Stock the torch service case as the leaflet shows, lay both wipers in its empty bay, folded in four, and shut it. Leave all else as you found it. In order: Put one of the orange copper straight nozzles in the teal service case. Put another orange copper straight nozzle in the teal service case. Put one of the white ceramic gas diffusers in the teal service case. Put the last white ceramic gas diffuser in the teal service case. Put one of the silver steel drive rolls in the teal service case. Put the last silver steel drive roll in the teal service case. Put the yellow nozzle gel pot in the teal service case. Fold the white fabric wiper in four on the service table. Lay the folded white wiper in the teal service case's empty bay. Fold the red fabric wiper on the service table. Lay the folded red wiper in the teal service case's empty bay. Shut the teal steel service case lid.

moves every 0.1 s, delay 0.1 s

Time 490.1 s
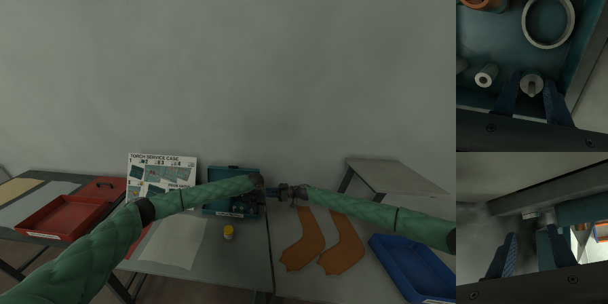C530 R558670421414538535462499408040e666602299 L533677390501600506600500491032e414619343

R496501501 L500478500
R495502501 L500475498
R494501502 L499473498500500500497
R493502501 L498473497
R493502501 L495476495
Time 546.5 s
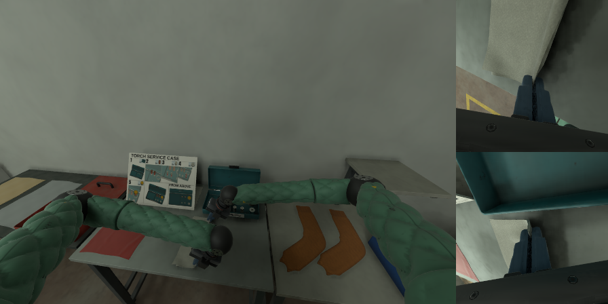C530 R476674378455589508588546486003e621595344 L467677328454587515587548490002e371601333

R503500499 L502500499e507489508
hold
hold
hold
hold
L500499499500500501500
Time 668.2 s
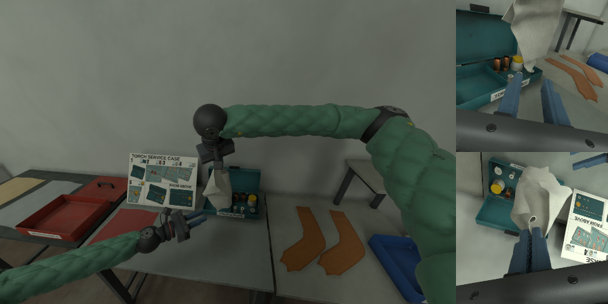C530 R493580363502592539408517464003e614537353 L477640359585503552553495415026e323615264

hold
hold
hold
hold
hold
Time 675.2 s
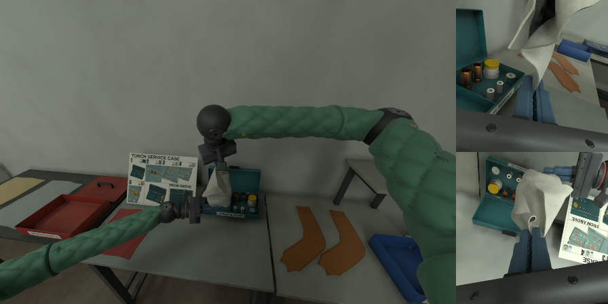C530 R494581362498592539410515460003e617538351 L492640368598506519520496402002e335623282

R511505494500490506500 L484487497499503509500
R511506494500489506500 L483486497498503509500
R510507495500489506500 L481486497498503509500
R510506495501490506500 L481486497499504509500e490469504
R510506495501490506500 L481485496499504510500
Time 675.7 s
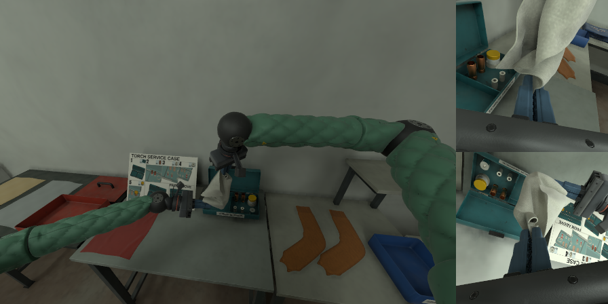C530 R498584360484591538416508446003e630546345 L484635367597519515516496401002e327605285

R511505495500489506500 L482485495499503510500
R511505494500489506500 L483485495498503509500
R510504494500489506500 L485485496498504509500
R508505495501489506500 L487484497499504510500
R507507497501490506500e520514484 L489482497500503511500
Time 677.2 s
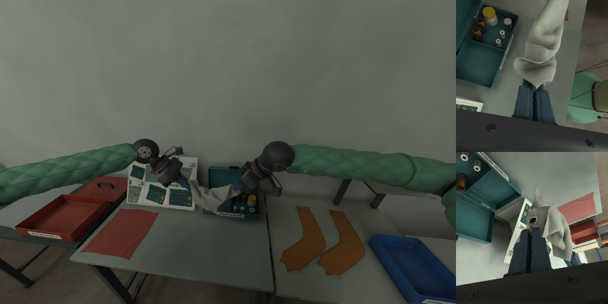C530 R507600356445580524455496411003e659567321 L465606362567575499499499400002e323566295

R504511498501492503500 L495478497500504513500
R504510497502492503500 L495478497500503513500
R504510496502493503500 L496478497500503513500
R503509496502493503500 L497479497500503511500
R502508498501494503500e504504495 L497482497500503509500e511484515
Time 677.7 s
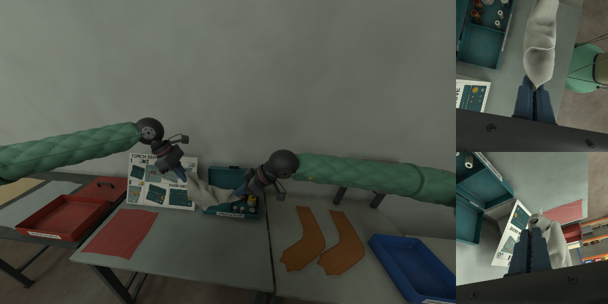C530 R509606355439577518467496406003e664572315 L462597361549587496494498400002e328556302

R501505498501496502500 L498485497500502507500
R500502498501497501500 L499489498500501505500
R501501498 L499493499500501503500
R500500498500499500500
R500499498 L500498499
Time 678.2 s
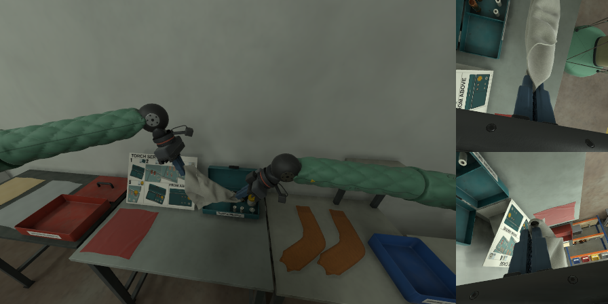C530 R510609355435574515475497403003e666572312 L460589360536593494491497400002e331549306

hold
hold
hold
hold
R499499499 L499499498
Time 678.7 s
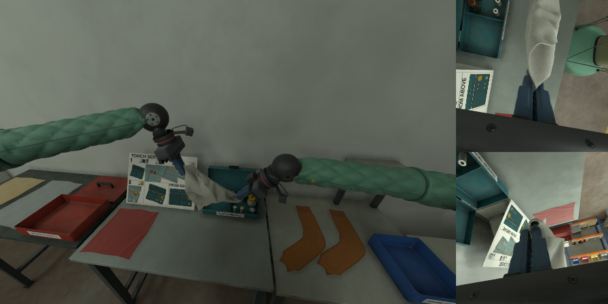C530 R510609354435574514476497403003e666572312 L461589360536593494490497400002e331548307

hold
R499499499
hold
hold
hold
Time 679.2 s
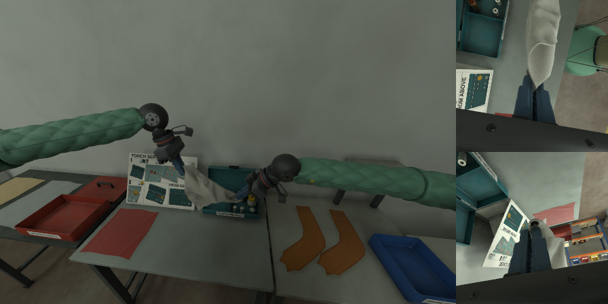C530 R510609355435574514476497403003e666572312 L460589360536593494490497400002e331549306

hold
hold
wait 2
R499500499500500501506
R499501499500499501532
R500504499501498502500
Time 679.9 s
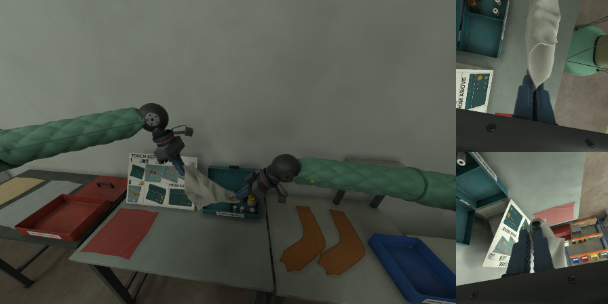C530 R510609355434574514476497403006e666572312 L460589360536593494490497400002e331549306

R500507499501498503500
R499510498502498505500
R499512498502498507500
R500513499502498509500
R500513499502498509500
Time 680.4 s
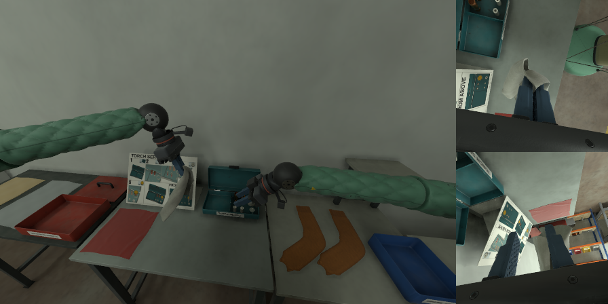C530 R509614354429569513479498402035e668577309 L460589360536593494490497400002e331549306

R499513499502498509500
R498513499502498509500
R498514499502498510500
R498514499502498510500e501512493
R498514499502498509500
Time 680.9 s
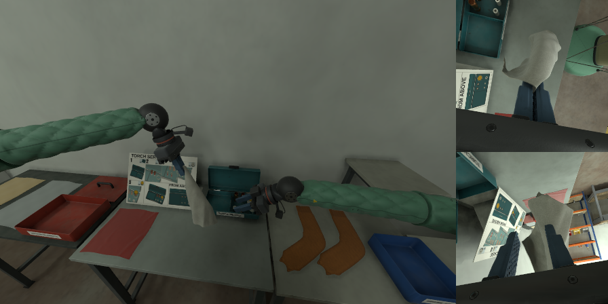C530 R508622355416554512484498401035e671584302 L460589360536593494490497400002e331549306

R499512498502499508500
R499510498501499507500
R499507499501499506500
R499504499501499504500
R499502499
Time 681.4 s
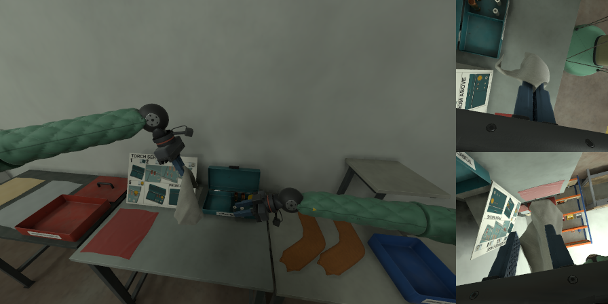C530 R508629355410543512486498401035e672589299 L460589360536593494490497400002e331549306

hold
hold
hold
R500499498
hold
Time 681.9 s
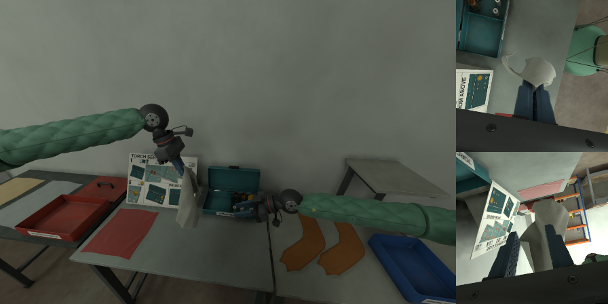C530 R508629355410541511487499401035e672590298 L460589360536593494490497400002e331549306

hold
hold
hold
hold
hold
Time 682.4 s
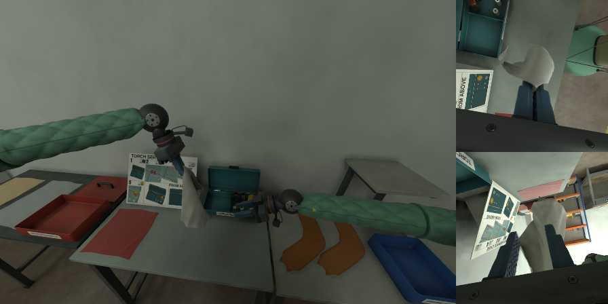C530 R508630355410541511487499401035e672590298 L460589360536593494490497400002e331549306

hold
hold
hold
hold
hold
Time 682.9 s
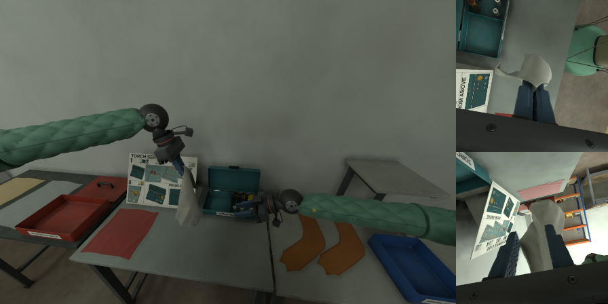C530 R508630355410541511487499401035e672590298 L460589360536593494490497400002e331549306

hold
hold
hold
hold
hold
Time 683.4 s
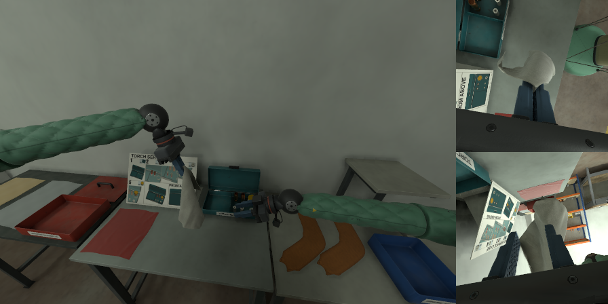C530 R508630355410541511487499401035e672590298 L460589360536593494490497400002e331549306

hold
hold
hold
hold
hold
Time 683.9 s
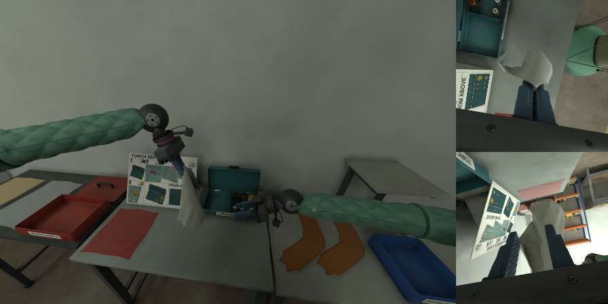C530 R508630355410541511487499401035e672590298 L460589360536593494490497400002e331549306

hold
hold
hold
hold
hold
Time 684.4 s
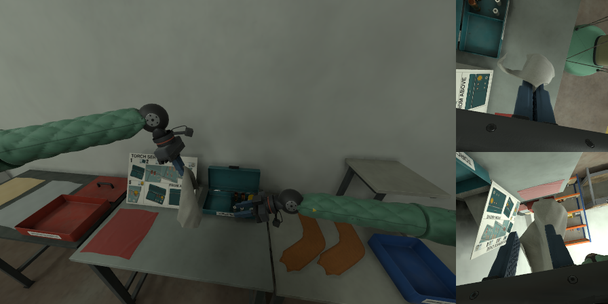C530 R508630355410541511487499401035e672590298 L460589360536593494490497400002e331549306

hold
hold
hold
hold
hold
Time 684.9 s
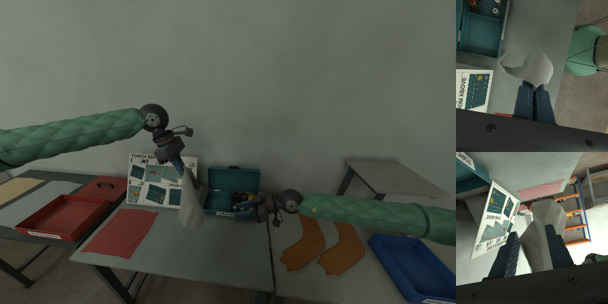C530 R508630355410541511487499401035e672590298 L460589360536593494490497400002e331549306

hold
hold
hold
hold
hold
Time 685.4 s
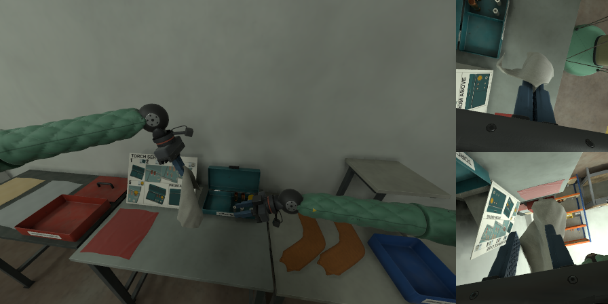C530 R508630355410541511487499401035e672590298 L460589360536593494490497400002e331549306

hold
hold
hold
hold
hold
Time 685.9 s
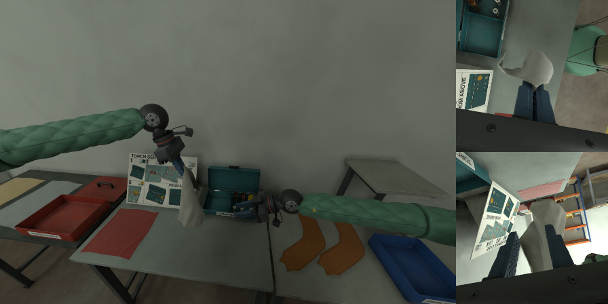C530 R508630355410541511487499401035e672590298 L460589360536593494490497400002e331549306

hold
hold
hold
hold
hold
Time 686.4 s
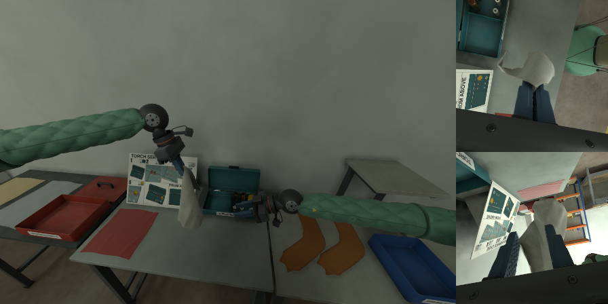C530 R508630355410541511487499401035e672590298 L460589360536593494490497400002e331549306

hold
hold
hold
hold
hold
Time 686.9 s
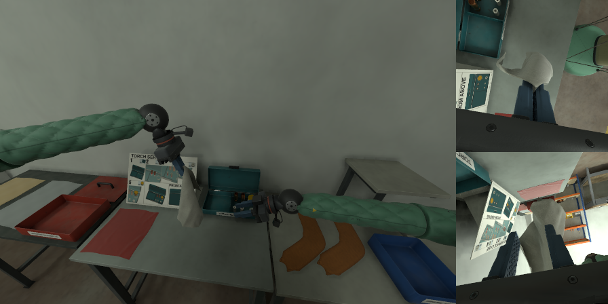C530 R508630355410541511487499401035e672590298 L460589360536593494490497400002e331549306

hold
hold
hold
hold
hold
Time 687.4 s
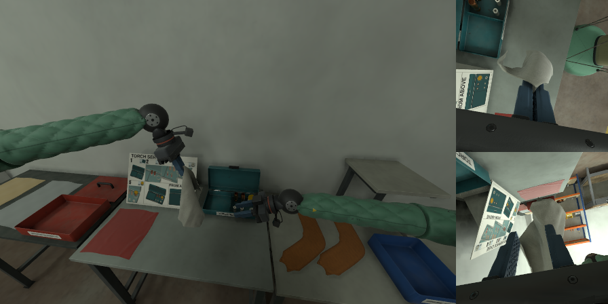C530 R508630355410541511487499401035e672590298 L460589360536593494490497400002e331549306

hold
hold
hold
hold
hold
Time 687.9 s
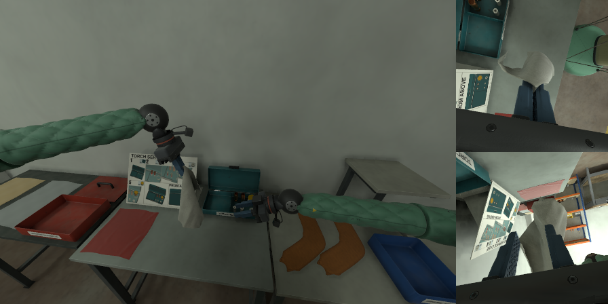C530 R508630355410541511487499401035e672590298 L460589360536593494490497400002e331549306

hold
hold
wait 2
R497498500501500501500
R495498503501500502500
R491497506501499504500
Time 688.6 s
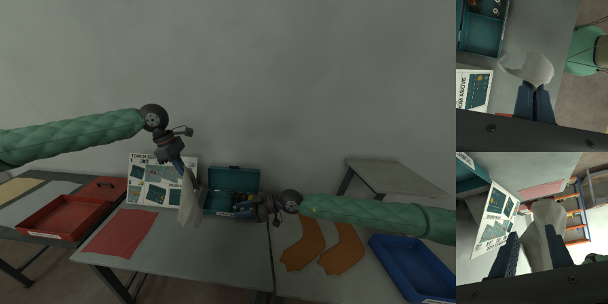C530 R508629355409541511487499401035e672590298 L460589360536593494490497400002e331549306

R488496510501499506505
R483495514501499508500
R480495516501499509503
R477494519502499510500
R475493519502500511500
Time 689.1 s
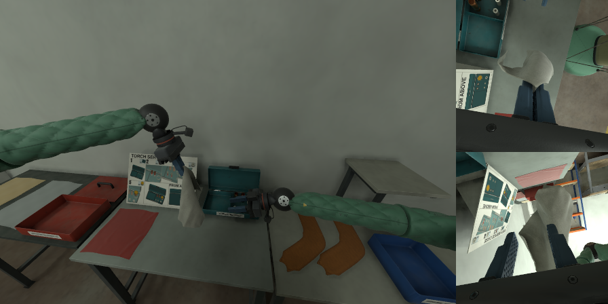C530 R501628362405530510489499401040e667598302 L460589360536593494490497400002e331549306

R476492518502500511500
R478492516502499510500
R482494514502499509500
R487495511501500508500
R491495508501500505505
